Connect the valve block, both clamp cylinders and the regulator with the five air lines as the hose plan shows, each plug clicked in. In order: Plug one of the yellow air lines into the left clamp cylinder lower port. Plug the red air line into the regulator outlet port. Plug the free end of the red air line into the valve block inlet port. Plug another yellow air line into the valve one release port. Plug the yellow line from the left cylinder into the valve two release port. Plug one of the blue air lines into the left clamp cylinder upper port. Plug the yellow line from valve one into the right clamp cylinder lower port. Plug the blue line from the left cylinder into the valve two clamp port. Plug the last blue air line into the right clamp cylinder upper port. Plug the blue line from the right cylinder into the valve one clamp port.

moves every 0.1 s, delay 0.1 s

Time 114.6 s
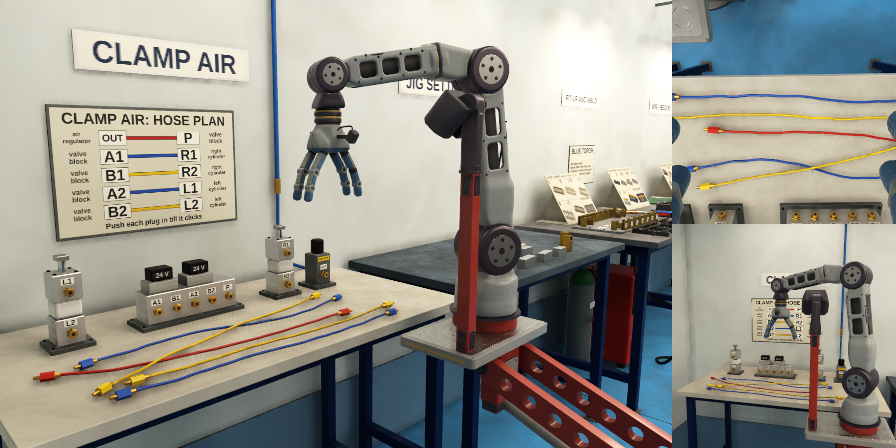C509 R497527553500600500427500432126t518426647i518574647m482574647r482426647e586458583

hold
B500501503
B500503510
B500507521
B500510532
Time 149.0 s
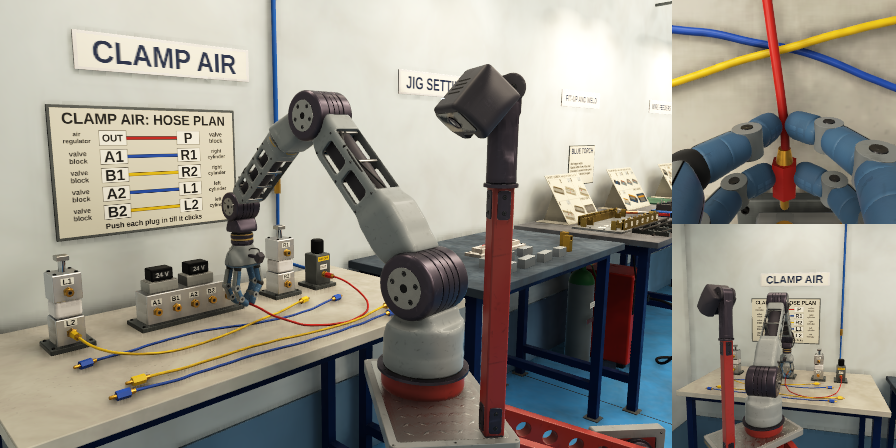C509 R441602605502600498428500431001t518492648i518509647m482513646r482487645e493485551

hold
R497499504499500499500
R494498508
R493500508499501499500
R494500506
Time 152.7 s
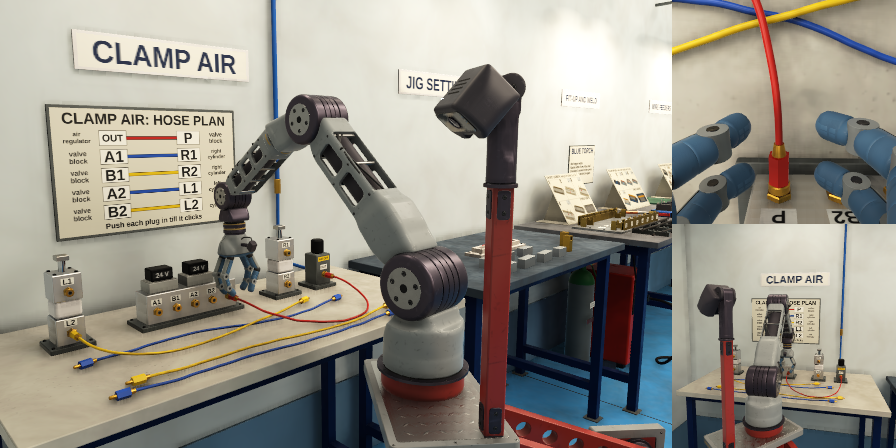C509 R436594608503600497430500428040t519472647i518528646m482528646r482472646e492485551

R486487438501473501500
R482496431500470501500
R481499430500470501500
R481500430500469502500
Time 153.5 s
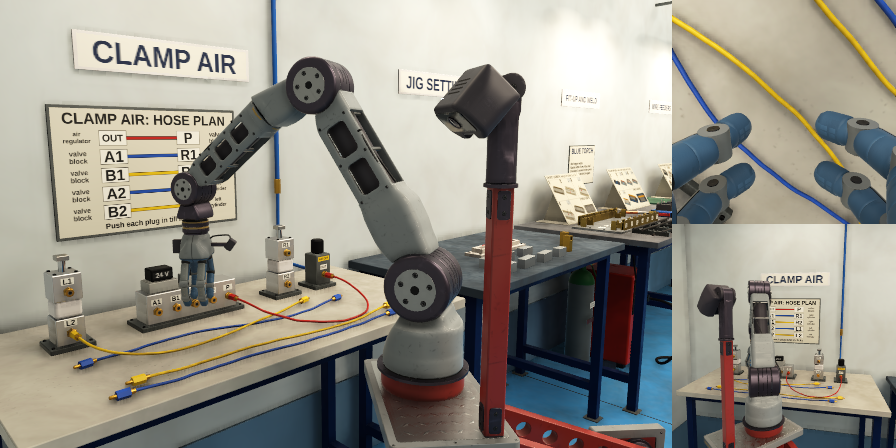C509 R422586552500600501506500400040t519472647i518528646m482528647r482472646e494472521

R482500432499470502500
R483502436499472502500
R484505442499474501500
R487513455498480501500
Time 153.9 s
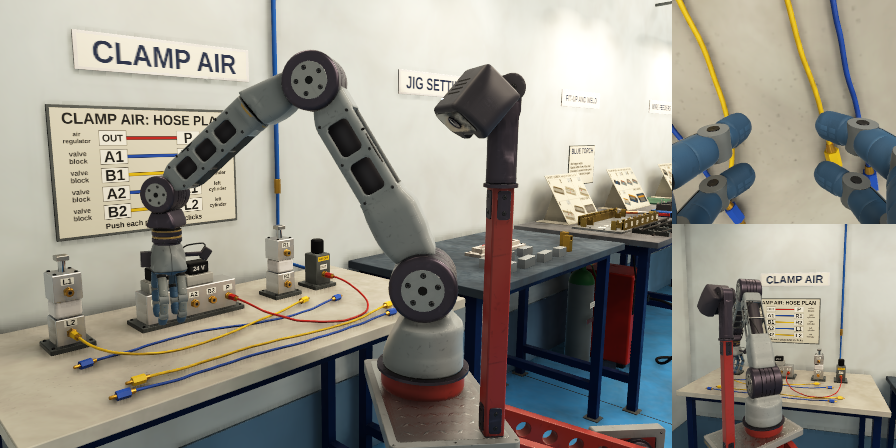C509 R414587523498600500549501413040t519472647i518528646m482528647r482472646e492471509

R491522468498486501500
R495525483499492501500
R498522493500497500500
R500512498
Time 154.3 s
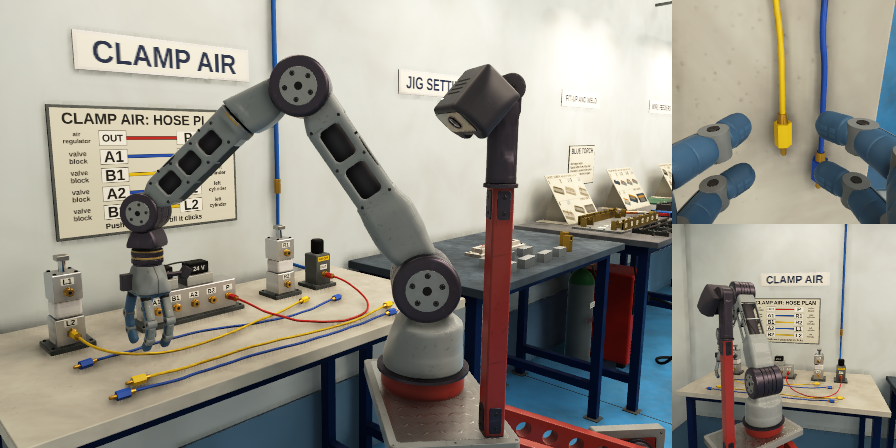C509 R409595508497600498568500427040t519472647i518528646m482528647r482472646e485474504

hold
hold
hold
R499509501t500502500i500499500m500498500r500501500
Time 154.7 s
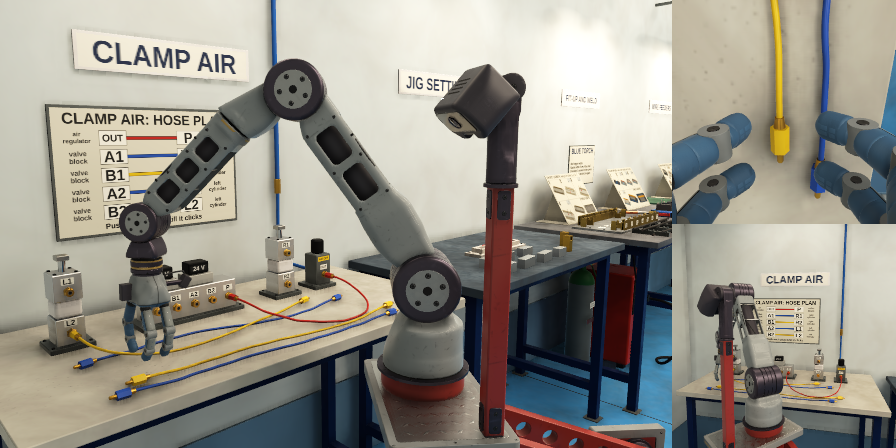C509 R409598507497600498569500427040t519472647i518528646m482528647r482472646e484476504

R498518501500501499500t500505500i500496500m500495500r500505500
R498524501t500505500
R499524501501501500500t500505500i500496500m500495500r500505500
R500520500501501500500t500505500i500496500m500495500r500505500
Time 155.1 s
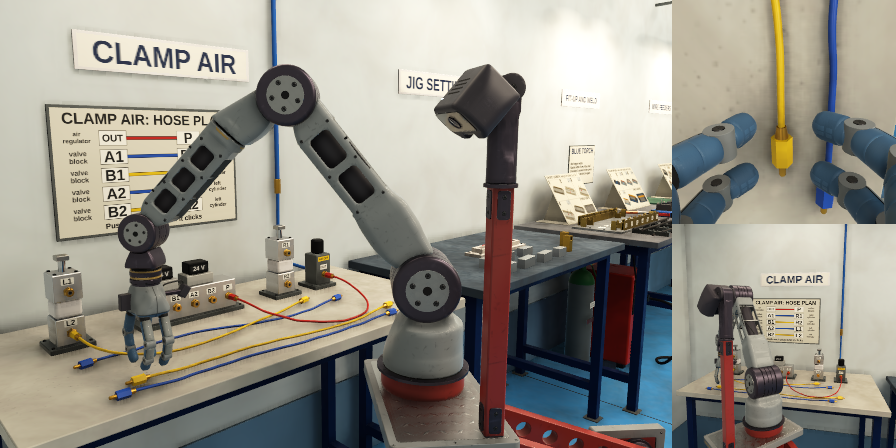C509 R409604508498600498568500427033t519476647i518525646m482524646r482475646e480478504

R500515500t500505500i500496500m500495500r500505500
R500509500t500505500i500496500m500495500r500505500
R500505500t500505500i500496500m500495500r500505500
R500502500t500505500i500496500m500495500r500505500
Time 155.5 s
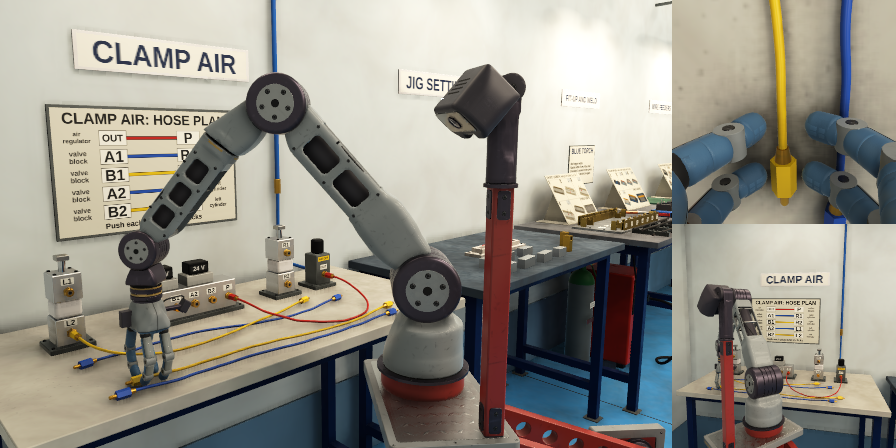C509 R409611508499600499567500426022t519482647i518521646m482519646r482481646e476481504

Rt500505500i500496500m500495500r500505500
Rt500505500i500496500m500498500r500502500
Rt500505500i500496500m500501500r500499500
Rt500505500i500496500m500500499
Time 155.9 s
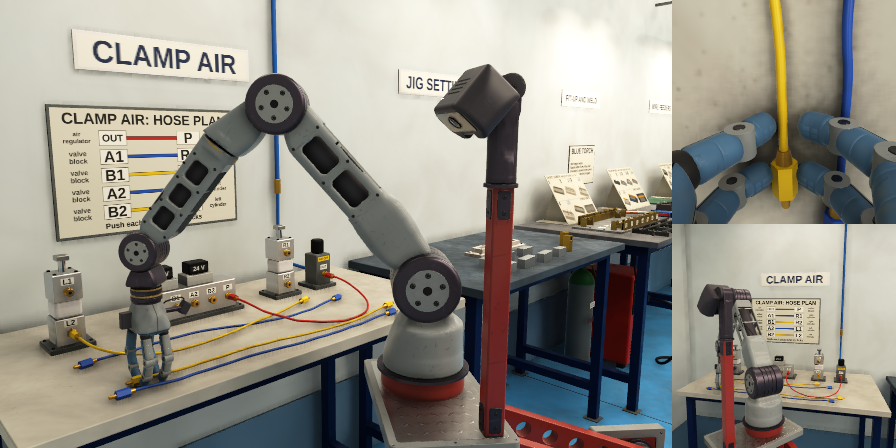C509 R409612508498600499567500426012t519489647i518516646m482516647r482484647e476482504

Rt500505500i500496501
Rt500505500i500496501
Rt500506500i500495500r500501500
Rt500507499i500494499
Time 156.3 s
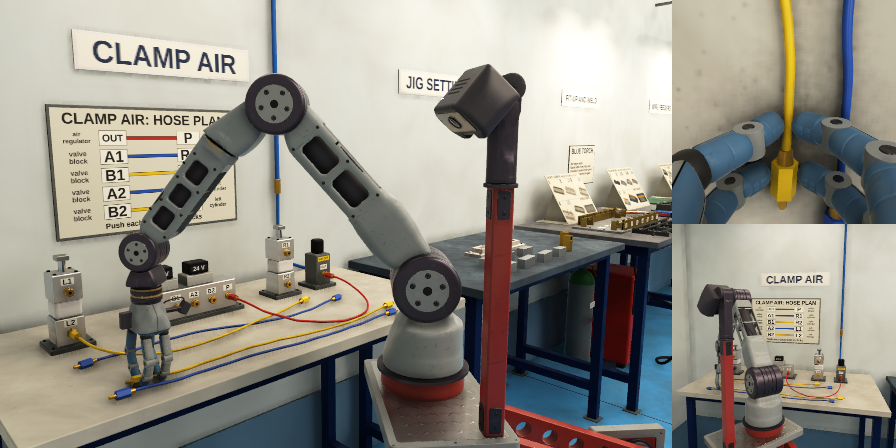C509 R409612508498600499567500426004t519493647i518513647m482516646r482483647e476482504

Rt500505499i500492499m500501500
Rt500510495i500487495m500491497r500510496
Rt500523486i500469482m500472486r500529485
Rt500535476i500455467m500458473r500542472
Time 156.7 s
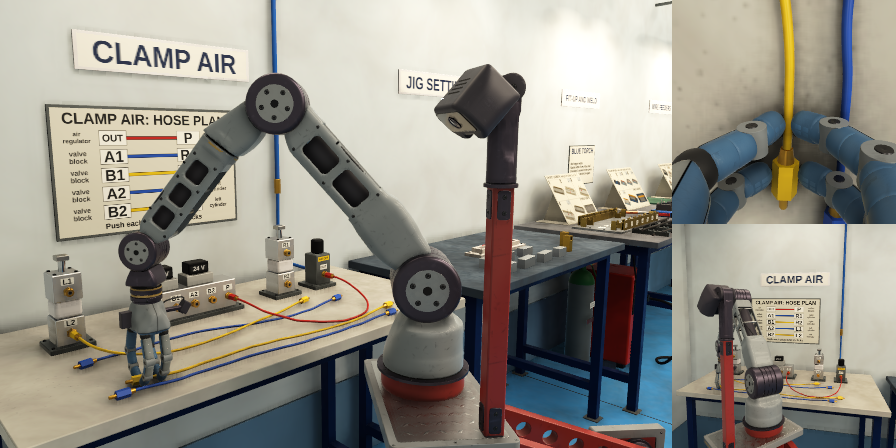C509 R409611508498600499567500426003t519494649i518512648m482516646r482485646e476482504

Rt500538472i500452461m500455468r500544468
R500500500i500452462
R500493500r500543469
R500483500
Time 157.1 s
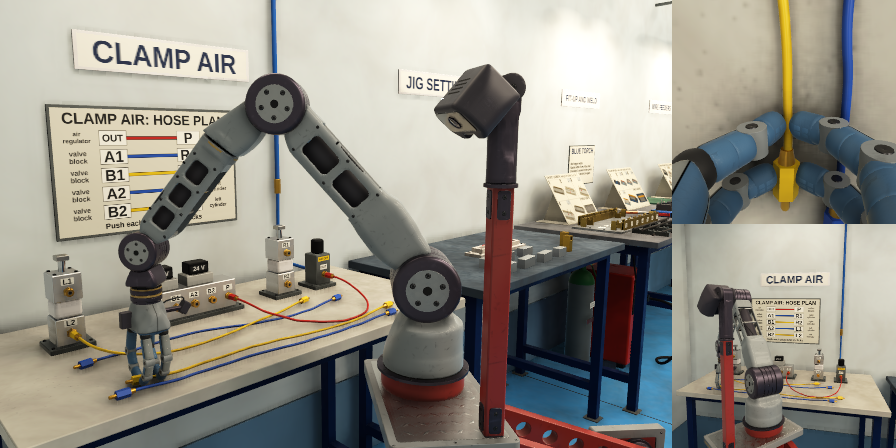C509 R409612508498600499567500426001t518494648i518511647m482514645r482488645e476482504

R500468503500502500500
R501459509500506500500
R503459526500517499500
R505468543500528498500
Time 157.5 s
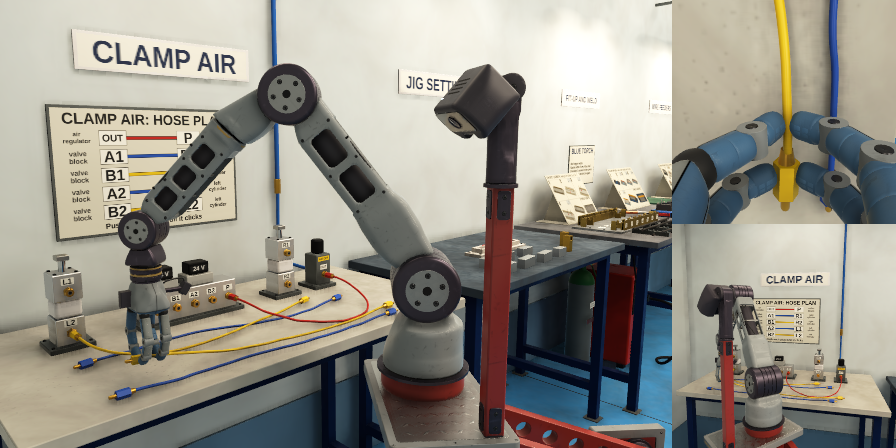C509 R409599510498600499564500423001t518494648i518511647m482514645r482488645e483476505

R506482555500535498500
R507494559501539499500
R506500561501540498500
R506500561500539498500
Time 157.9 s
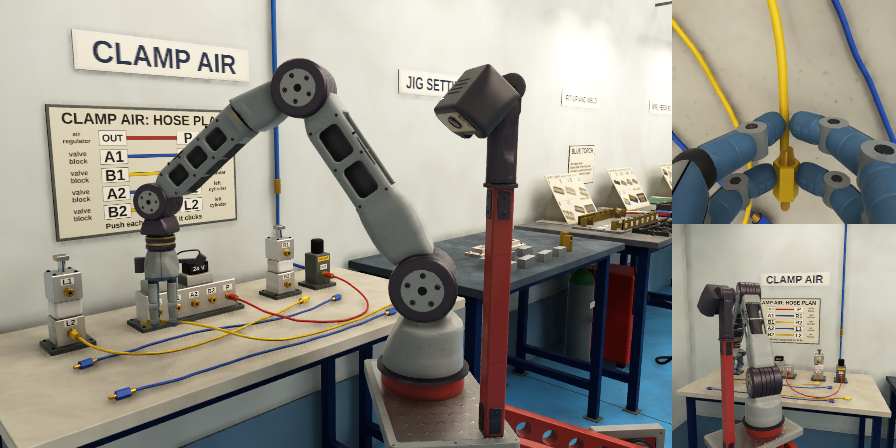C509 R412590532500600500520500402001t518494648i518511647m482514645r482488645e487474514

R507501561500539498500
R507501560500539499500
R504506557500536499500
R501512552500531499500
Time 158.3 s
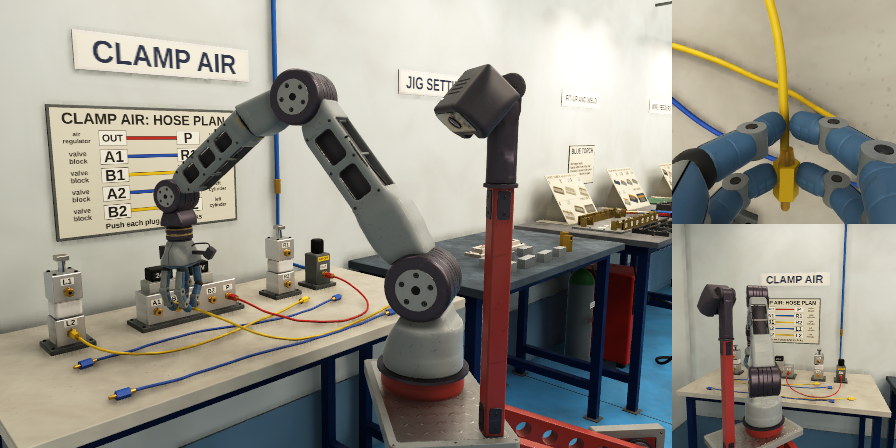C509 R415590558502600498461499408001t518494648i518511647m482514645r482488645e486478526

R497519540500522499500
R495523529500513499500
R493523518500506500500
R494518510
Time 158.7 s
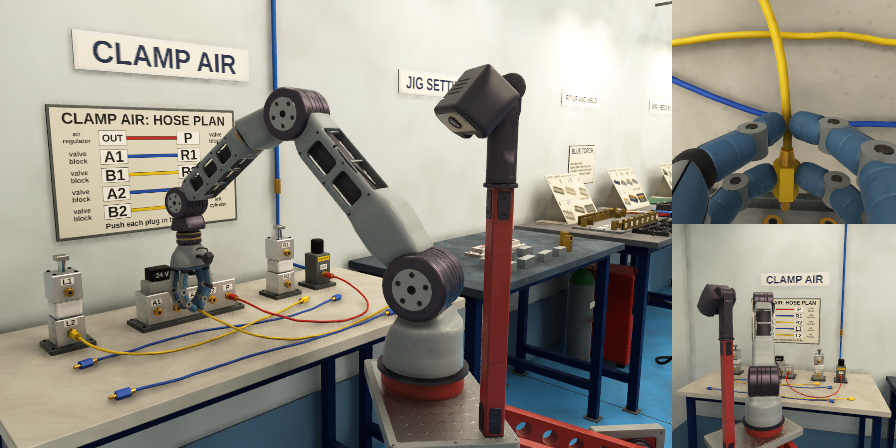C509 R414598576503600497432500427001t518494648i518511647m482514645r482488645e481485537

R496509504
R499503501501500500500
hold
hold
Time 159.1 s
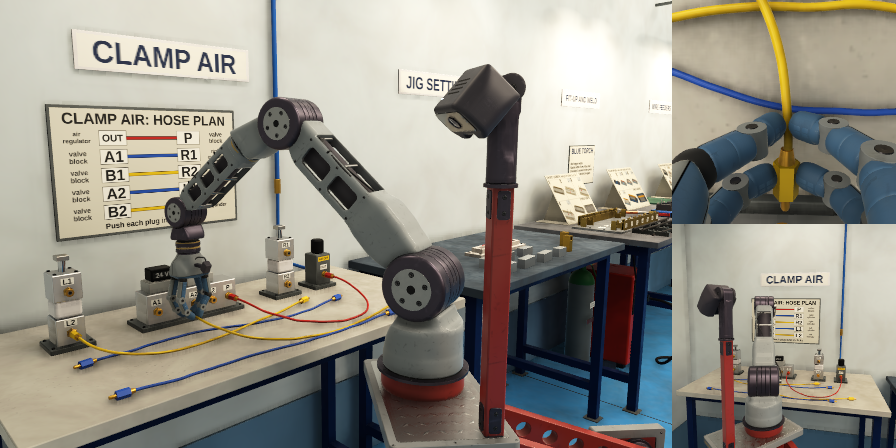C509 R412603579503600497431500428001t518494648i518511647m482514645r482488645e478489539

hold
R496499504499500500500
R493499509499501499500
R493500509
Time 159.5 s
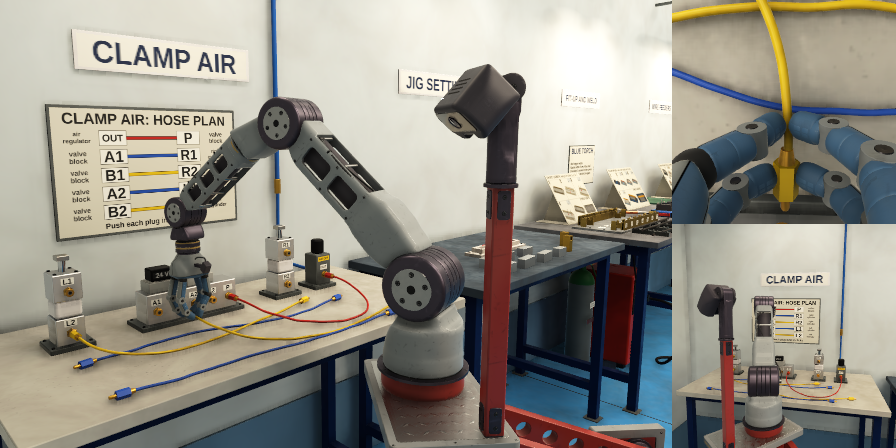C509 R412602579503600497431500428001t518494648i518511647m482514645r482488645e478489540

R494500507
R495500505
R496500505
R496500505
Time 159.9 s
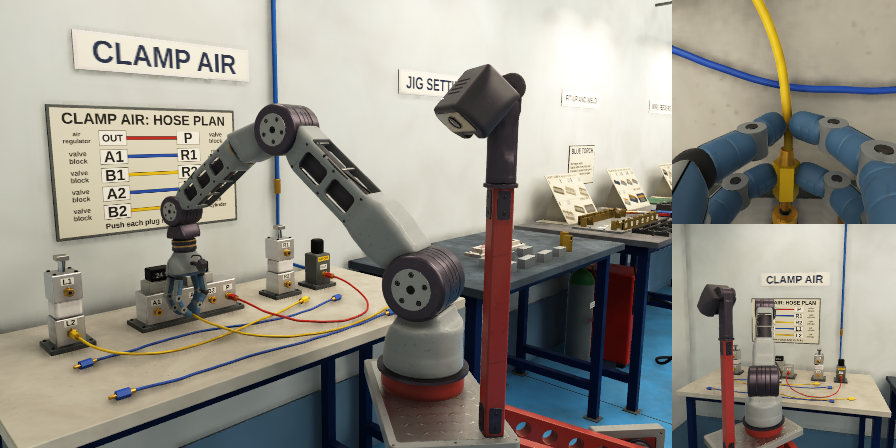C509 R409602583504600496430500429001t518494648i518511647m482514645r482488645e476492542

R496500504
R495500504
R494500506
R494500506
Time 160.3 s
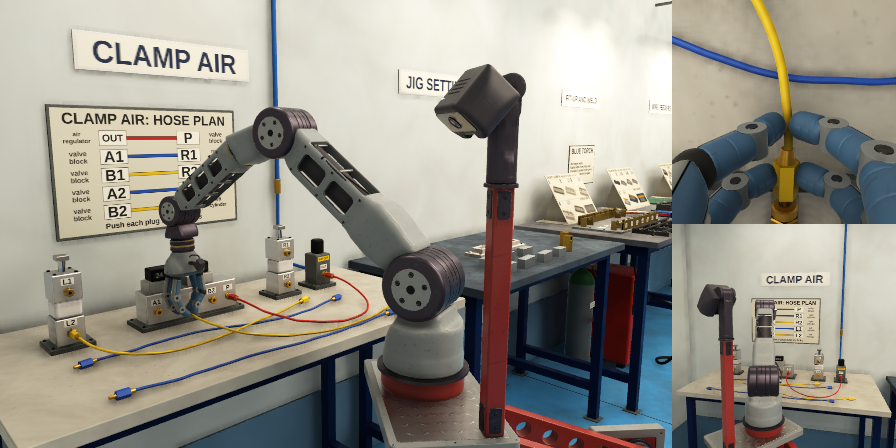C509 R408603584504600496430500429001t518494648i518511647m482514645r482488645e475494543

R494499507
R493500508
R492500508
hold
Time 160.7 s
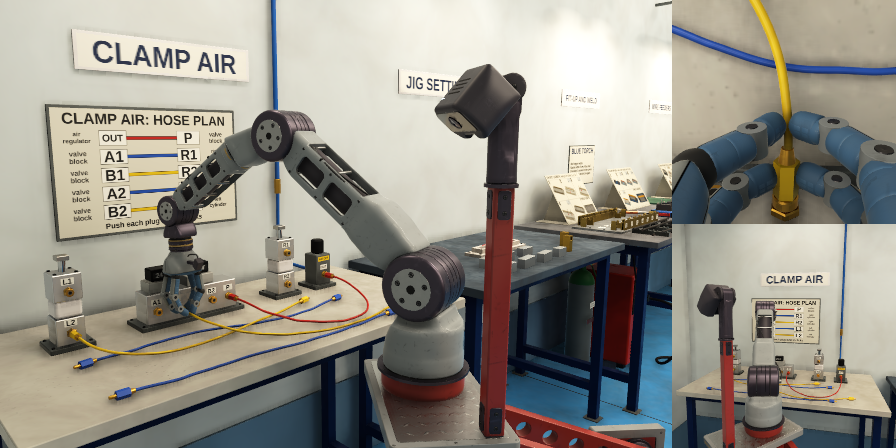C509 R406603586504600496430500429001t518494648i518511647m482515645r482488645e474495544

hold
R497500503
R499500500
R500500499
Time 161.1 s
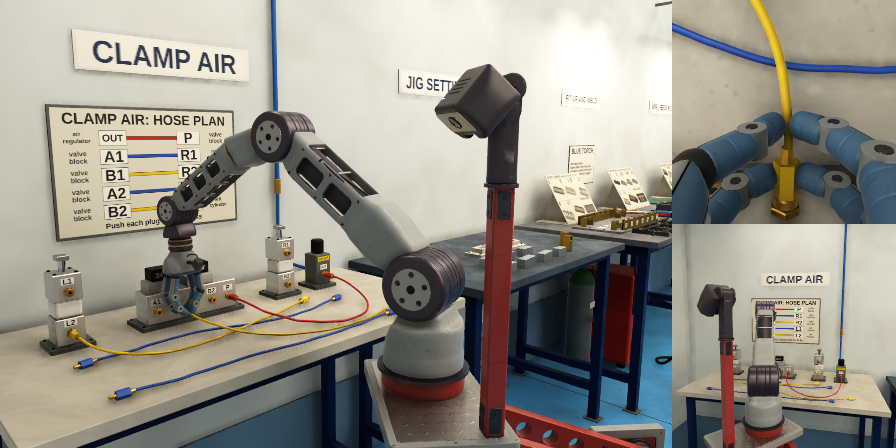C509 R406603586504600496430500429001t518494648i518511647m482515645r482488645e474495544

R501500499
R501500499
hold
hold
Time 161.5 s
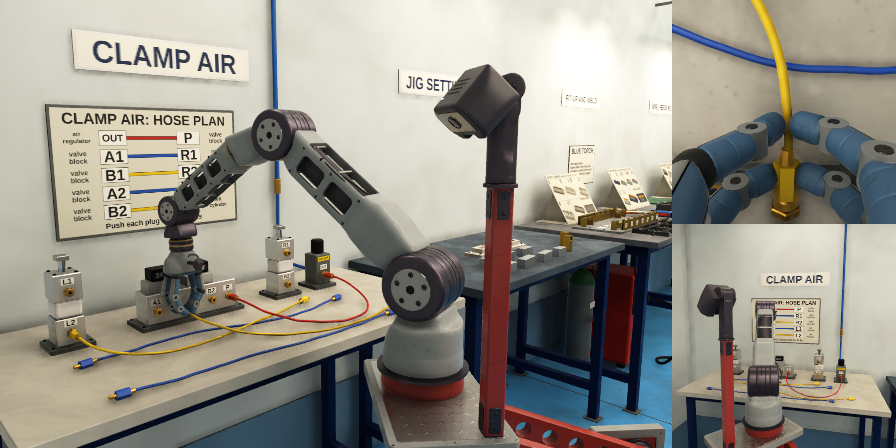C509 R407603586503600497430500429001t518494648i518511647m482515645r482488645e474495543

R501500500t500533477i500456468m500459473r500539474
R500500500t500513490i500477486m500478489r500520490
Rt500488498i500505498m500503500r500494500
R500500500t500479499i500516499m500513501r500485501
Rt500477500i500520500m500515501r500483501
Rt500486500i500516501m500513501
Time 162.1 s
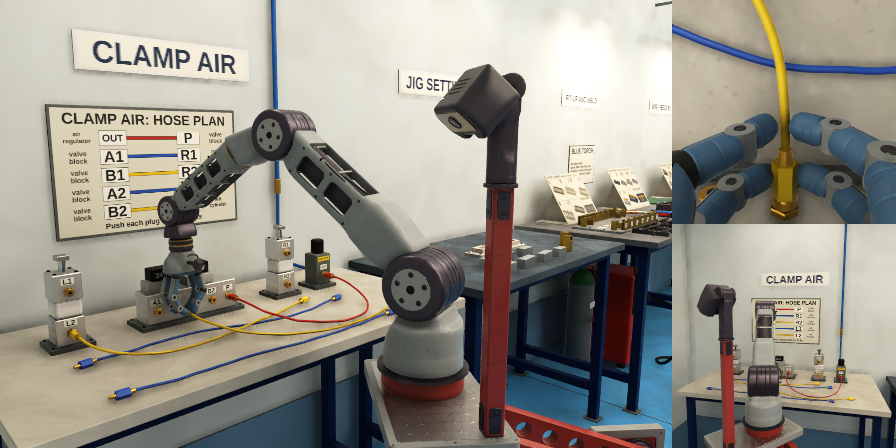C509 R406602585503600497430500429014t518484646i518514645m482518646r482483645e474495543

Rt500497500i500506501m500505501r500495501
R500498500
R502490498i500499500m500499500r500502500
R505481498500501500500
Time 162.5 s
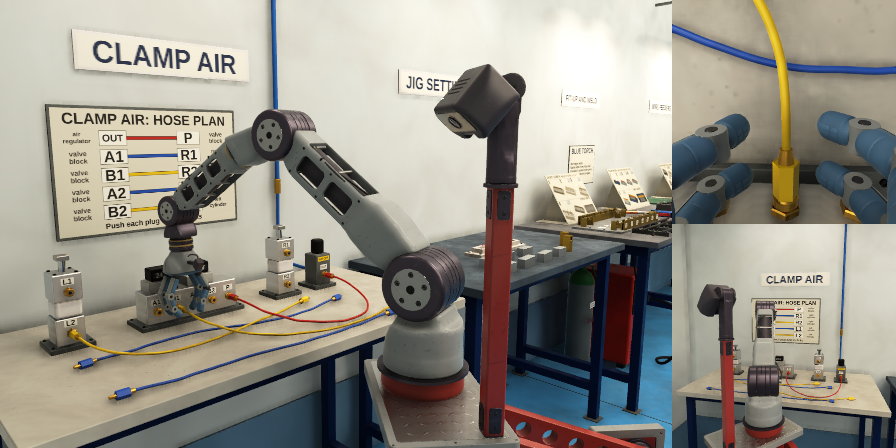C509 R407602586504600496430500429041t518472647i518529647m482529647r482471647e474495543

R513470502500505500500i500499500r500501500
R524465509500511500500
R538471521501520501500
R549485533501528501500
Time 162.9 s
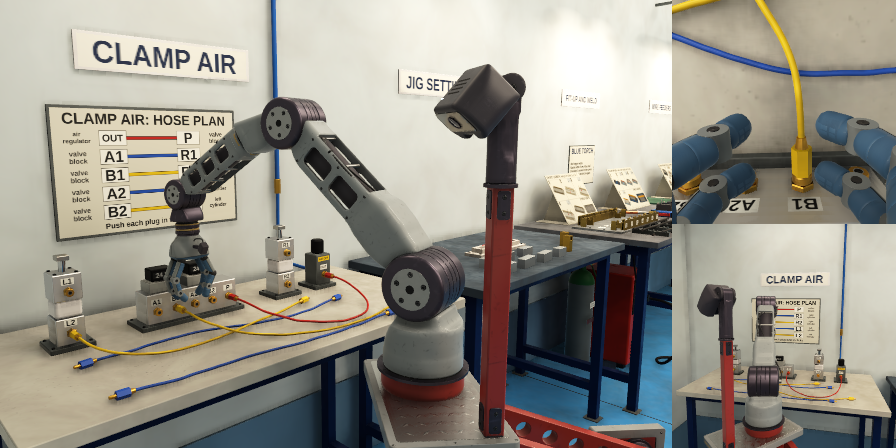C509 R412591587503600497424500435040t518472647i518528647m482528647r482472647e481487541

R554494540501532501500
R555498541502533500500
R555500541502533500500
R555501541502533500500
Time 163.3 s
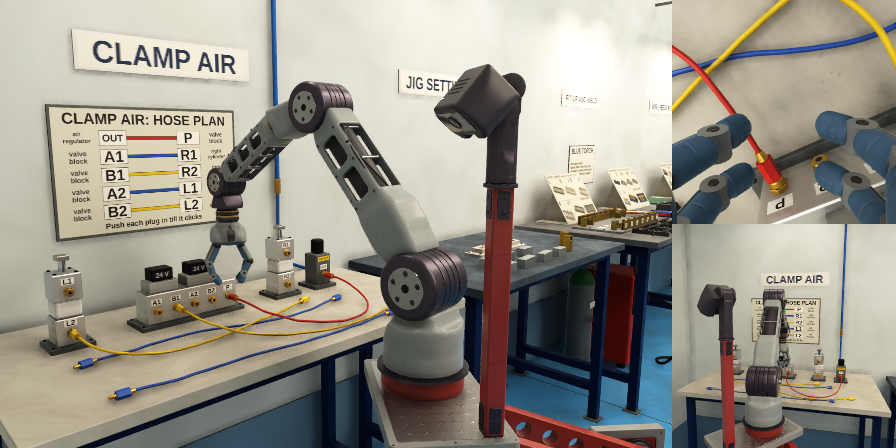C509 R435586603500600498403499475040t518472647i518528647m482528647r482472647e495480546

R555500541502533499500
R554500540502533499500
R550503537502530499500
R544506533502526499500
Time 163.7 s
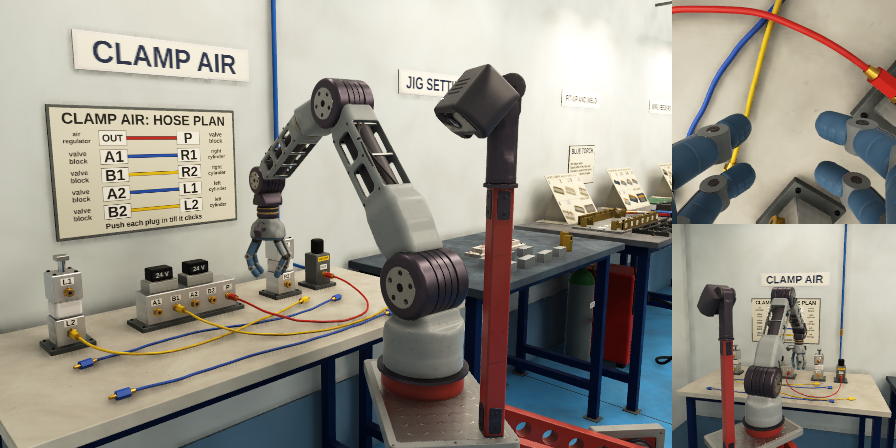C509 R459587620500600501403499525040t518472647i518528647m482528647r482472647e506478552

R533515526501521499500
R524522518501515499500
R513524510501508499500
R505520503
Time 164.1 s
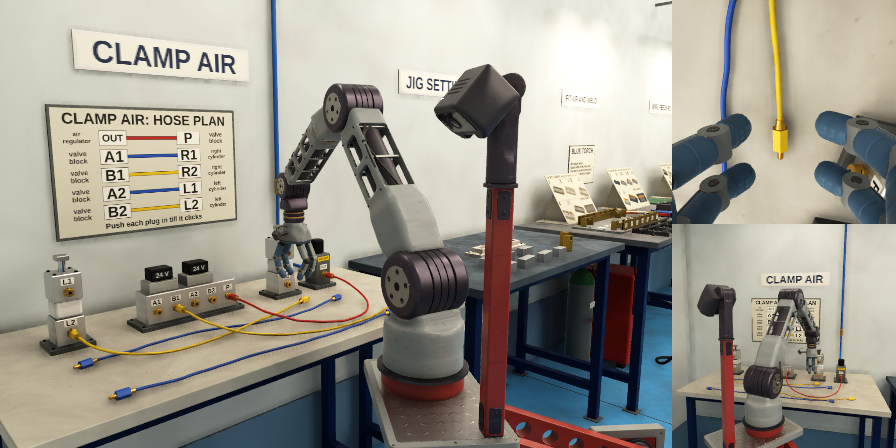C509 R474593632501600502416500555040t518472647i518528647m482528647r482472647e511481559

R501512501
R500503500
hold
hold
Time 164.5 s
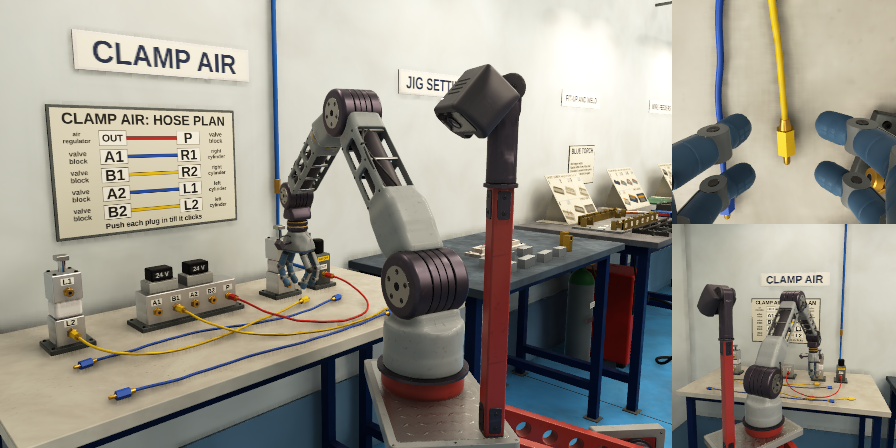C509 R476598633502600503418500557040t518472647i518528647m482528647r482472647e511483561

R500509501t500502500i500498500m500498500r500502500
R500518501499499500500t500505500i500495500m500495500r500505500
R500523500i500495500m500495500r500505500
R500523500500499501500t500505500i500495500m500495500r500505500
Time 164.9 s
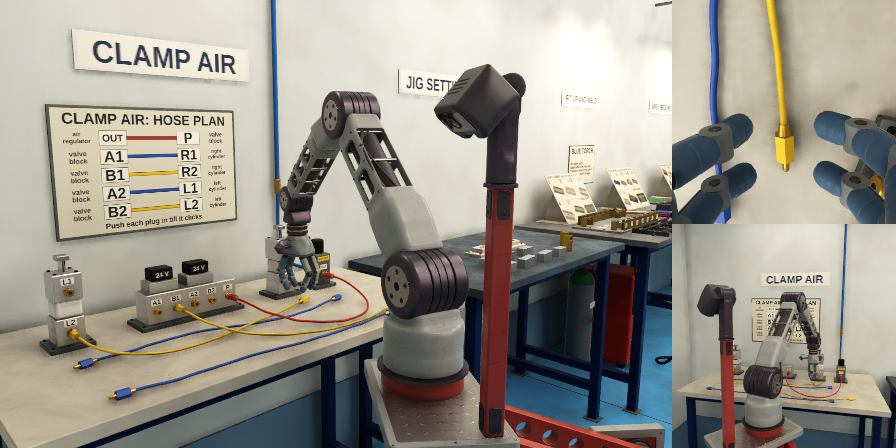C509 R476602633502600502417500556036t518474647i518526647m482527647r482474647e510485563

R500521500t500505500i500495500m500495500r500505500
R500515500t500505500i500495500m500495500r500505500
R500509500t500505500i500495500m500495500r500505500
R500505500t500505500i500495500m500495500r500505500
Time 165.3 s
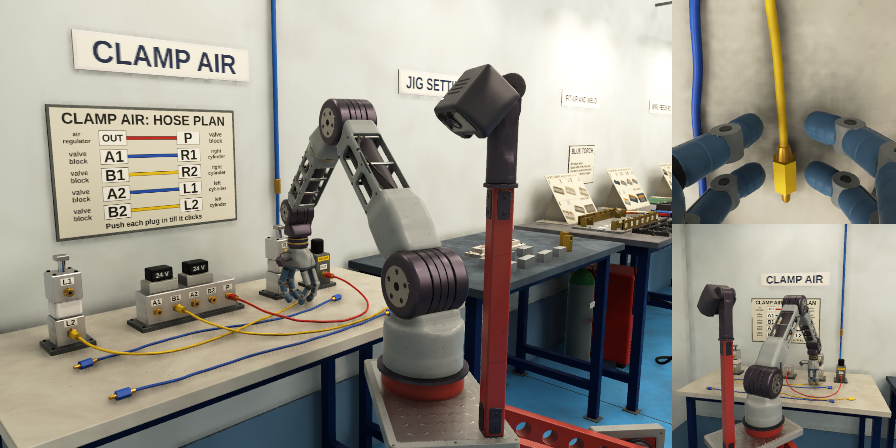C509 R475610633501600502417500555023t518481647i518520647m482521647r482480647e508488567

R500502500t500505500i500495500m500495500r500505500
Rt500505500i500495500m500495500r500505500
Rt500505500i500495500m500498500r500501500
Rt500505500i500495500m500500499
